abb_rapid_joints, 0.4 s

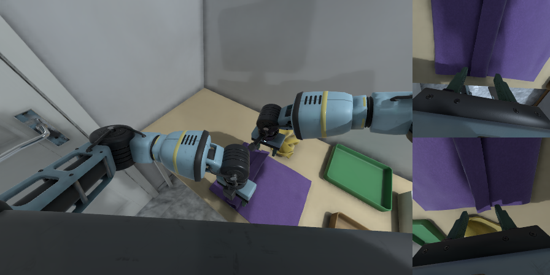R joints 119 30 -125 94 -97 71 -80, 519 -243 53, 5 -28 -96, 58 79 -20, 60. L joints 91 4 -94 103 -107 80 -117, 316 -92 52, -12 -16 -98, -58 -79 20, 60. Torso joints 439. Base. Head 3 52. Camera 171 4 564, 62 3 -78, 5 -100 0
T_ROB_R: MoveAbsJ [119.5,30.4,-124.7,93.9,-96.9,71.4,-79.7], vmax, fine, tool0;
T_ROB_R: g_MoveTo 59.5;
T_ROB_L: MoveAbsJ [90.9,4.4,-93.5,103.2,-107.3,80.1,-117.5], vmax, fine, tool0;
T_ROB_L: g_MoveTo 59.8;
Set_torso [439.2];
Set_base [0.0,0.0,0.0];
Set_head [2.9,51.6];

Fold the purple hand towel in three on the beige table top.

T_ROB_R: MoveAbsJ [117.2,29.3,-125.3,92.1,-98.2,70.4,-79.1], vmax, fine, tool0;
T_ROB_L: MoveAbsJ [89.1,5.0,-94.8,102.0,-108.9,77.8,-118.8], vmax, fine, tool0;
Set_base [-0.1,0.1,0.0];
